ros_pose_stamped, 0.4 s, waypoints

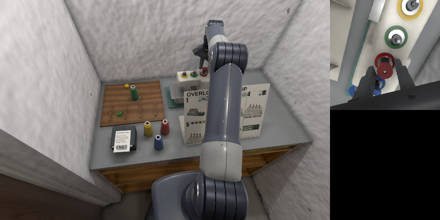R 694 -164 224, 0 0 -100, 79 62 0, 37. Base. Head -7 54. Camera 15 144 818, 58 -7 -81, -13 -99 0
pose: {position: {x: 0.6938, y: -0.1641, z: 0.2236}, orientation: {x: 0.437, y: 0.900, z: -0.001, w: 0.000}}
gripper: {position: 0.0370}
base: {forward: 0.0000, left: 0.0000, turn_left: 0.000}
head: {pan: -0.127, tilt: 0.942}

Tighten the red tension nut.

pose: {position: {x: 0.6940, y: -0.1648, z: 0.2231}, orientation: {x: 0.033, y: 0.999, z: -0.001, w: 0.000}}
base: {forward: 0.0001, left: 0.0000, turn_left: 0.000}
head: {pan: -0.126, tilt: 0.941}
